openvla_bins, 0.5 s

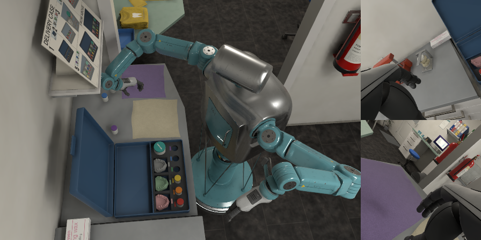R -248 -153 1737, 12 46 88, 86 -49 13, 50, tips 15 15 124, 21 79 125, 4 79 126. L 213 306 1138, -4 54 84, 88 -39 29, 96, tips 15 12 123, 21 -106 124, 4 -106 125. Base. Camera 1454, 4 -54 -84

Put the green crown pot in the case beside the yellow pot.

57 100 141 131 102 83 133 128 128 128 128 128 128 128 128 128 128 128 128 128 128 128 255 128 128 128 128 128 128 128 128 128 128 128 128
